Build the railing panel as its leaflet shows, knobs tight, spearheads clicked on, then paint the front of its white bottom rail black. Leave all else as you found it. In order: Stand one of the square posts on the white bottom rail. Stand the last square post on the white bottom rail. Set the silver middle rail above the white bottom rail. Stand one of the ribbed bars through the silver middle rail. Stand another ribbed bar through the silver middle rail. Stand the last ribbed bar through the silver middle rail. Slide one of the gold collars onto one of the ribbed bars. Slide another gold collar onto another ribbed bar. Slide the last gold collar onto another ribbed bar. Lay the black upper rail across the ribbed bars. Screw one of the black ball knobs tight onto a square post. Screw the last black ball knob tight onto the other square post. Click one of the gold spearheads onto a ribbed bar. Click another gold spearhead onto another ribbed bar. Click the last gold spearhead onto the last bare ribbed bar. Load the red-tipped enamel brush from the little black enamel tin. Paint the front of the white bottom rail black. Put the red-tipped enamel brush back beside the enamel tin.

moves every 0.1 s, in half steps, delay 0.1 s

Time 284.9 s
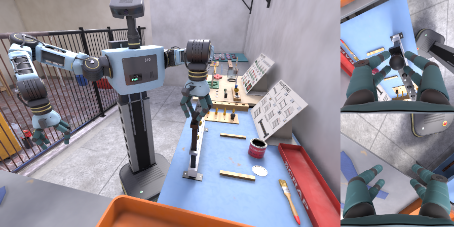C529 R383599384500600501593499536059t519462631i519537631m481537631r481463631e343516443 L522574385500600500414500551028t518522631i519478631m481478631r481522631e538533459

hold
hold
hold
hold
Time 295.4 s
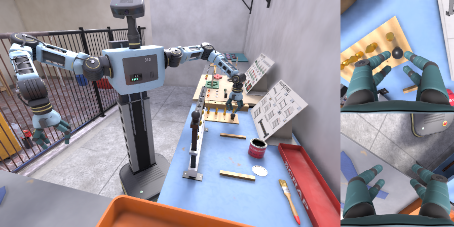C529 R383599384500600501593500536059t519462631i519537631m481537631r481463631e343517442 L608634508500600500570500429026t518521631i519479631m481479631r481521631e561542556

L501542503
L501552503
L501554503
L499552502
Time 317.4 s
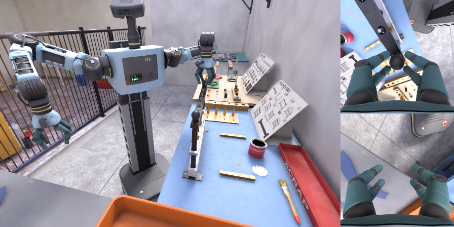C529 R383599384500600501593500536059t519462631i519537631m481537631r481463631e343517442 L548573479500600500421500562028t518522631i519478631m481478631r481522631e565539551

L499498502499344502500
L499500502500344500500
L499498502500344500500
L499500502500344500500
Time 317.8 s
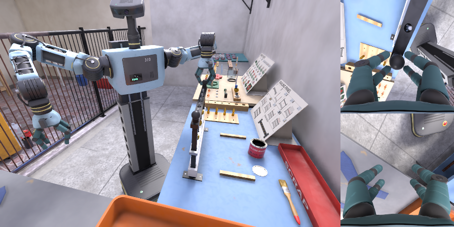C529 R383599384500600501593500536059t519462631i519537631m481537631r481463631e343517442 L548573479500600500401500483028t518522631i519478631m481478631r481522631e564539551

L499500502499344502500
L499500502499344502500
L499500502500344500500
L499498502500344500500e504506495
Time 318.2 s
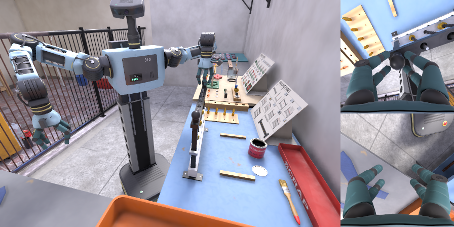C529 R383599384500600501593500536059t519462631i519537631m481537631r481463631e343517442 L548573479500600499447499415028t518522631i519478631m481478631r481522631e564539551

L499500502500344500500
L499500502499342502500
L499500502499342502500
L499500502501344503500
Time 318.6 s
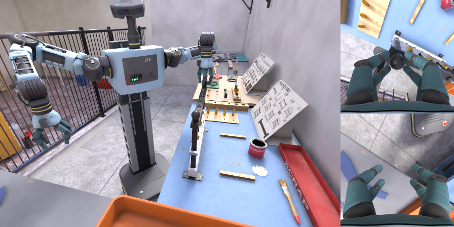C529 R383599384500600501593500536059t519462631i519537631m481537631r481463631e343517442 L548573479500600499528499404028t518522631i519478631m481478631r481522631e564539551

L499500502501344503500
L499500502502344501500
L499498502500344500500
L499500502500344500500
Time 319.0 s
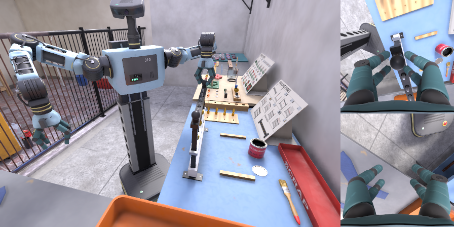C529 R383599384500600501593500536059t519462631i519537631m481537631r481463631e343517442 L548573479500600500590500456028t518522631i519478631m481478631r481522631e564539551

L499500502499344502500
L501500503499344502500
L501498503499368502500
L499500502500412500500
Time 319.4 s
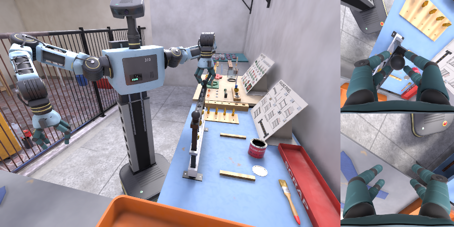C529 R383599384500600501593500536059t519462631i519537631m481537631r481463631e343517442 L548573479500600499593500537028t518522631i519478631m481478631r481522631e564538551

hold
hold
hold
hold
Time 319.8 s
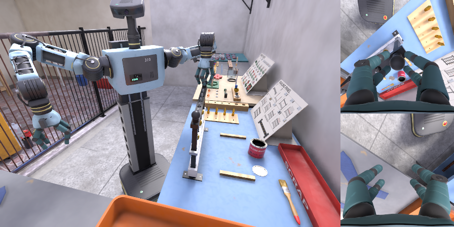C529 R383599384500600501593500536059t519462631i519537631m481537631r481463631e343517442 L548573479500600500579500562028t518522631i519478631m481478631r481522631e564538551

hold
Lt500494500i500505500m500505500r500494500
hold
Lt500494500i500505500m500505500r500494500
Lt500495500i500505500m500505500r500495500
Li500505500m500505500
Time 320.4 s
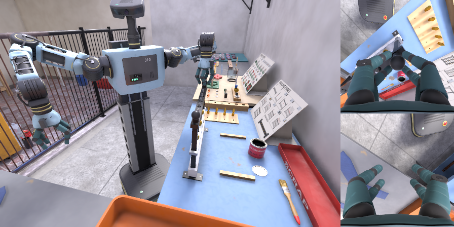C529 R383599384500600501593500536059t519462631i519537631m481537631r481463631e343517442 L548573479500600500579500562018t518517631i519482631m481482631r481517631e564538551

Lt500488495i500517493m500517493r500482492
Lt500479488i500531482m500531482r500468481
Lt500479488i500530481m500531481r500467480
L499496502500524500500t500486493i500522487m500524486r500474485
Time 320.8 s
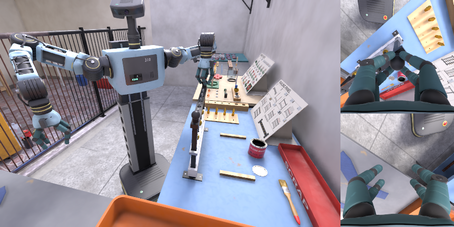C529 R383599384500600501593500536059t519462631i519537631m481537631r481463631e343517442 L548573479500600500579500562007t519512630i519488630m481486630r481513631e564538551

L499496502500570500500t499490495i500520489m500523488r500475486
L499498502500612500500t499495498i500518490m500521489r500476487
L499498502500640500500i500517491m500520490r500477488
L499498502500650500500t499496499i500516492m500519491r500478489
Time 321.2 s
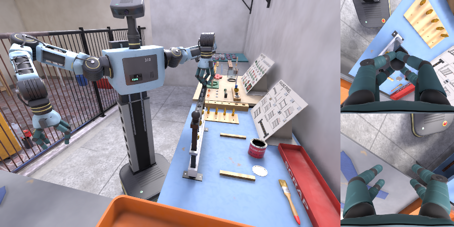C529 R383599384500600501593500536059t519462631i519537631m481537631r481463631e343517442 L548573479500600500592500538000t520504626i519491629m481488630r481513631e564538551

L499498502498656499500m500518491
L499498502498656499500i500515492r500479489
L499498502498656499500t499497499i500514493m500516492r500480490
L499498502499656497500t499498499i500512494m500515493r500482491
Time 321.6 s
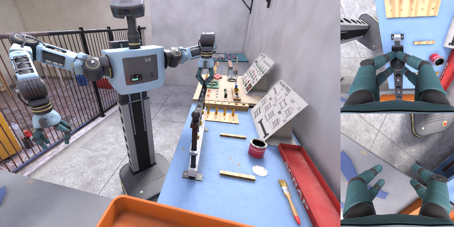C529 R383599384500600501593500536059t519462631i519537631m481537631r481463631e343517442 L548573479499600500591500459000t520504627i519491629m481488630r481513631e564538551

L499498502499656497500t499499500i500511495m500513494r500483492
L497498501499658497500t499500500i500510495r500484493
L497498501500658500500m500512495
L498498499500658500500r500484493
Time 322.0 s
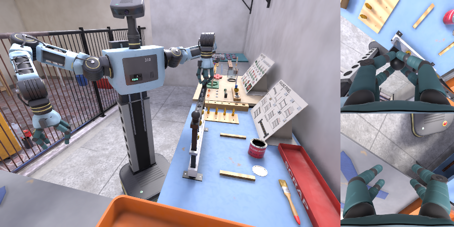C529 R383599384500600501593500536059t519462631i519537631m481537631r481463631e343517442 L548573479500600500531500405000t520505627i519491629m481488630r481514631e564538551

L500498500500656500500
L500500500498656499500t499498500i500511495m500514494r500483492
L499500502498656499500
L497498501500656500500
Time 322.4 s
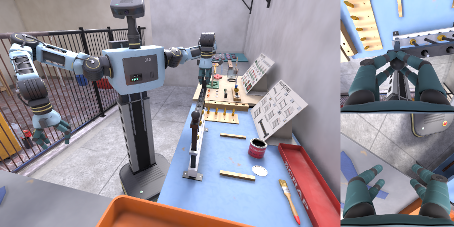C529 R383599384500600501593500536059t519462631i519537631m481537631r481463631e343517442 L548573479500600500450500414000t520505627i519491629m481488630r481514631e565539551

L496500503500656500500
L499500502500656500500t499500500i500508496m500511495r500485493
L499500502500658500500t499501500i500506497m500509496r500487494
L499500502500658500500t499502501i500505498m500508497r500489495
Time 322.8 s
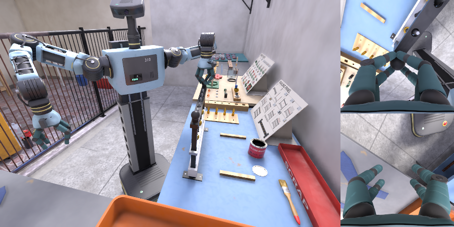C529 R383599384500600501593500536059t519462631i519537631m481537631r481463631e343517442 L548573479500600499402500479000t520505627i519491629m481488630r481514631e564539551

L498500504501658498500r500488495
L500500504501656498500t499499500i500509496m500512495r500484493
L500500504501656498500m500513494
L500500504500656500500m500512495
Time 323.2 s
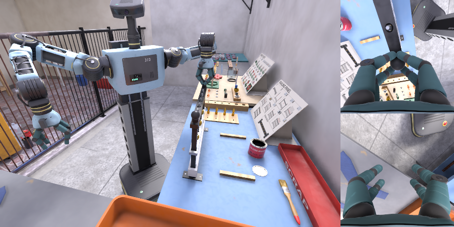C529 R383599384500600501593500536059t519462631i519537631m481537631r481463631e343517443 L547573479500600500420500560000t520505627i519490629m481487630r481514631e565539551

L500500504500656500500t499500500i500508496m500511495r500485493
L500500504500632500500r500486494
L501500503500588500500i500507497m500510496
Lm500510495
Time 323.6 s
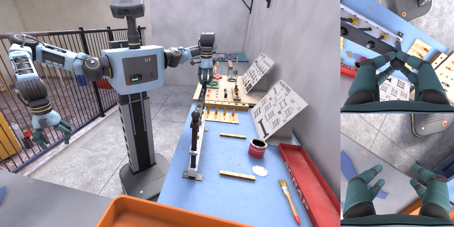C529 R383599384500600501593500536059t519462631i519537631m481537631r481463631e343517442 L548573479500600500488500599000t520505627i519491629m481487630r481514631e564539551

Li500508496m500511495r500485494
Li500509496m500512495r500485493
Lt499499500r500484493
Li500510496m500513495
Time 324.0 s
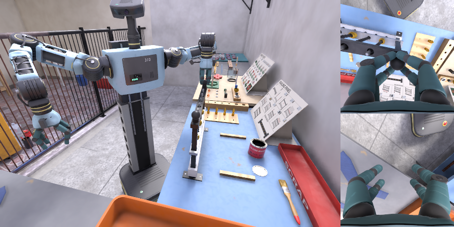C529 R383599384500600501593500536059t519462631i519537631m481537631r481463631e343517442 L548573479499600500508500600000t520505627i519491629m481487630r481514631e565539551

Lt499500500i500508497m500511495r500486494
Lt499507502i500500499m500503498r500495497
Lt499514504i500491502m500494501r500505500
Lt499516504i500487502m500491501r500508500
Lt499516503i500486502m500490501r500508500
Lt499508501i500491502m500493501
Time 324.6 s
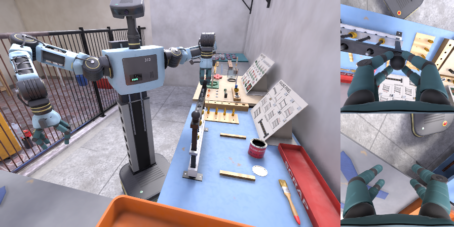C529 R383599384500600501593500536059t519462631i519537631m481537631r481463631e343517442 L548573479499600500508500600020t519519631i519482630m481482631r481519631e565539551

Lt500502500i500497500m500497500r500502500
Lt500499500
L499498502500474500500i500501500m500501500
L499498502500430500500t500499500
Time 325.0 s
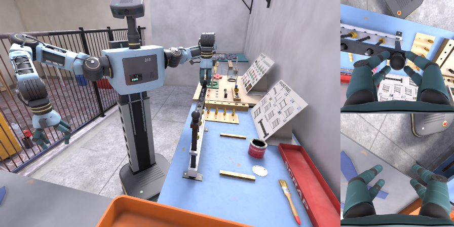C529 R383599384500600501593500536059t519462631i519537631m481537631r481463631e343517442 L548573479499600500507500600029t519523631i519477631m481477631r481523631e565539551

L499498502500388500500
L499500502500362500500
L499500502500350500500
L498500504500346500500
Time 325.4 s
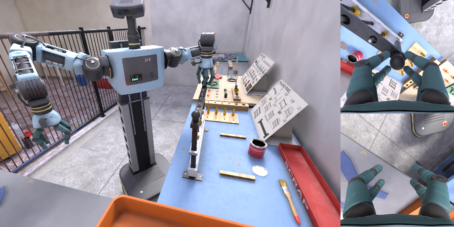C529 R383599384500600501593500536059t519462631i519537631m481537631r481463631e343517442 L548573479500600500453500588028t519522631i519478631m481478631r481522631e565539551

L499500502500344500500
L499500502500344500500
L499500502500344500500
L499500502499344502500
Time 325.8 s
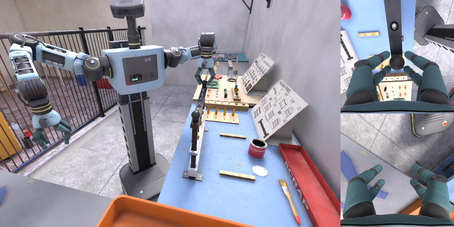C529 R383599384500600501593500536059t519462631i519537631m481537631r481463631e343517442 L548573479500600500403500524028t519522631i519478631m481478631r481522631e565539551

L499498502500344500500
L499498502500342500500
L499498502500344500500
L499500502500344500500
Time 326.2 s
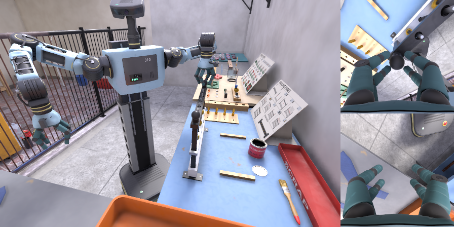C529 R383599384500600501593500536059t519462631i519537631m481537631r481463631e343517442 L548573479500600500417500444028t519522631i519478631m481478631r481522631e565539551

L499500502500344500500
L499500502500344500500
L499500502500344500500
L499500502500344500500
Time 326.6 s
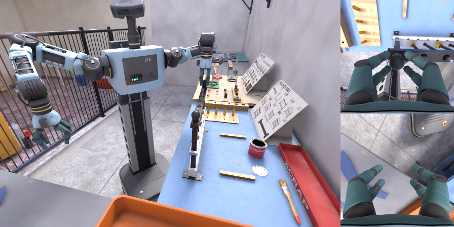C529 R383599384500600501593500536059t519462631i519537631m481537631r481463631e343517442 L548573479500600500486500401028t519522631i519478631m481478631r481522631e564538551

L501500503500342500500
L501500503500342500500
L501500503499344502500e498498504
L499498502499344502500
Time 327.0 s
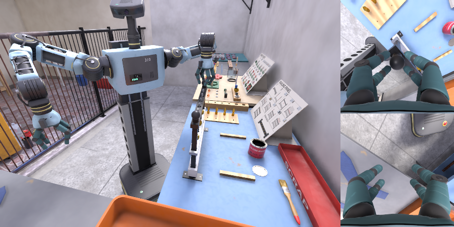C529 R383599384500600501593500536059t519462631i519537631m481537631r481463631e343517442 L548573479500600500565500424028t519522631i519478631m481478631r481522631e564537551

L499498502499344502500
L499500502500344500500
L499500502502344501500
L499500502501344503500
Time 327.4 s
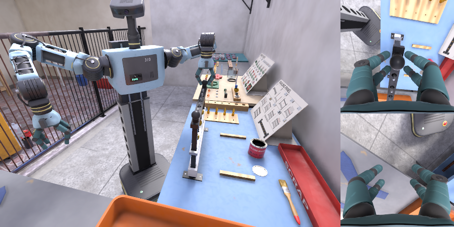C529 R383599384500600501593500536059t519462631i519537631m481537631r481463631e343517442 L548573479500600499599500486028t519522631i519478631m481478631r481522631e564537552

L499500502499368502500
L499500502500412500500
hold
hold
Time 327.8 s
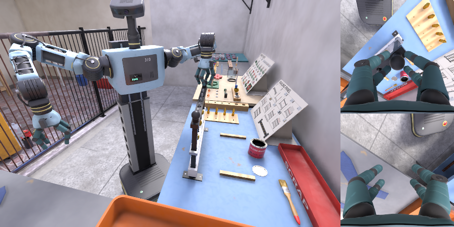C529 R383599384500600501593500536059t519462631i519537631m481537631r481463631e343517442 L548573479500600500581500559028t519522631i519478631m481478631r481522631e564536552

hold
hold
hold
Lt500495500i500505500m500505500r500491500
hold
